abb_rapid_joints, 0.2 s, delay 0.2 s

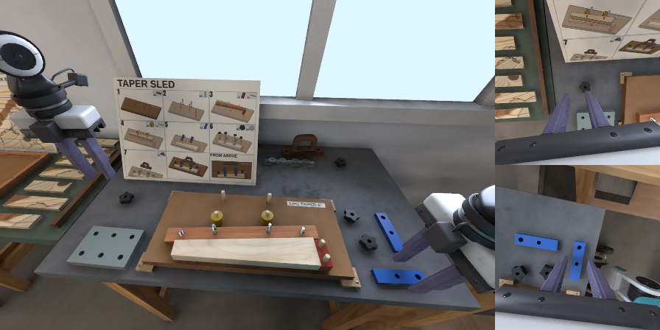R joints 126 82 -126 139 -87 86 -36, 293 -311 38, 0 0 -100, -100 -1 0, 44. L joints 121 61 -117 93 104 -90 32, 469 379 113, 0 0 -100, 5 -100 0, 35. Torso joints 324. Base. Camera 153 3 440, 74 3 -67, 3 -100 0
T_ROB_R: MoveAbsJ [126.2,82.0,-126.0,138.6,-86.8,86.1,-35.5], vmax, fine, tool0;
T_ROB_R: g_MoveTo 44.4;
T_ROB_L: MoveAbsJ [121.2,61.3,-117.0,93.2,104.2,-90.0,31.6], vmax, fine, tool0;
T_ROB_L: g_MoveTo 35.3;
Set_torso [324.4];
Set_base [0.0,0.0,0.0];

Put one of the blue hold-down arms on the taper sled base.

T_ROB_R: MoveAbsJ [124.9,81.5,-126.4,138.5,-88.1,85.1,-35.1], vmax, fine, tool0;
Set_base [0.0,-0.1,0.0];
